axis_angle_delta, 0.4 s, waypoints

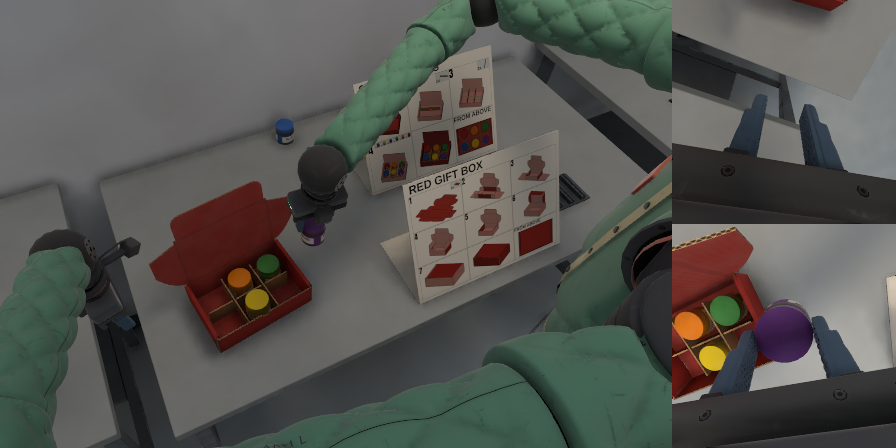R 645 33 199, 18 -11 -98, -50 -87 0, 52. L 773 423 217, -4 -13 -99, -95 31 0, 32. Base. Camera 227 562 1076, 34 -50 -80, -80 -60 4

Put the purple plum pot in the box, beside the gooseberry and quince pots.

right position: 0.4 9.4 -3.2; rotation: 0.03 0.00 1.00 10.3; gripper: 4.2
left position: 0.0 0.1 -0.1
base: 0.0 0.0 0.0
